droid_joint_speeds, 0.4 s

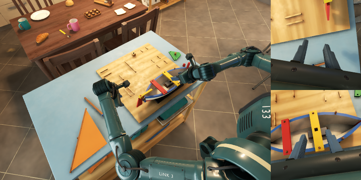R joints 63 25 -76 114 -152 95 78, 493 -51 151, 65 0 -76, 1 -100 1, 46. L joints 56 40 -41 72 -105 93 -96, 566 278 130, 8 -34 -94, -89 39 -22, 38. Torso joints 430. Base. Camera 171 444 820, 48 -32 -82, -60 -80 -4

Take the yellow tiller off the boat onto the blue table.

[0.00, 0.00, 0.00, 0.00, 0.00, -0.01, -0.01, 0.58, -0.12, -0.01, 0.21, 0.12, 0.36, 0.09, 0.68, 0.66, 0.000, 0.000, 0.000, 0.000]
